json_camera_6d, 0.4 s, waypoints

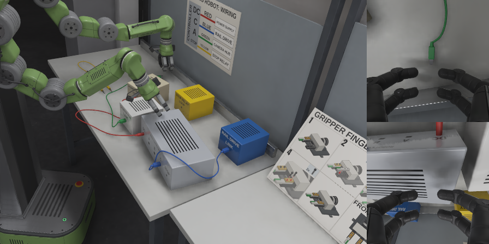R -84 -48 1397, 45 69 57, -34 -45 82, 29, tips 18 -23 131, 18 23 131, -18 23 131, -18 -23 131. L -97 -291 1914, -4 82 57, -31 -55 77, 30, tips 18 23 131, 18 -23 131, -18 -23 131, -18 23 131. Base. Camera 1726, 7 -82 -57
{"right": {"position": [-0.084, -0.048, 1.397], "rotation": [-0.823, 0.566, -0.032, -0.343, -0.452, 0.824], "gripper": 0.029, "thumb": [0.018, -0.023, 0.131], "index": [0.018, 0.023, 0.131], "middle": [-0.018, 0.023, 0.131], "ring": [-0.018, -0.023, 0.131]}, "left": {"position": [-0.097, -0.291, 1.914], "rotation": [-0.948, 0.147, -0.282, -0.315, -0.553, 0.771], "gripper": 0.030, "thumb": [0.018, 0.023, 0.131], "index": [0.018, -0.023, 0.131], "middle": [-0.018, -0.023, 0.131], "ring": [-0.018, 0.023, 0.131]}, "base": [0.000, 0.000, 0.000]}

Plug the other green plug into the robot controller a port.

{"right": {"position": [-0.085, -0.047, 1.396], "rotation": [-0.829, 0.558, -0.040, -0.346, -0.454, 0.821], "gripper": 0.029, "thumb": [0.018, -0.023, 0.131], "index": [0.018, 0.023, 0.131], "middle": [-0.018, 0.023, 0.131], "ring": [-0.018, -0.023, 0.131]}, "left": {"position": [-0.101, -0.291, 1.923], "rotation": [-0.948, 0.125, -0.294, -0.311, -0.567, 0.762], "gripper": 0.029, "thumb": [0.018, 0.023, 0.131], "index": [0.018, -0.022, 0.131], "middle": [-0.018, -0.023, 0.131], "ring": [-0.018, 0.022, 0.131]}, "base": [0.000, 0.000, 0.000]}
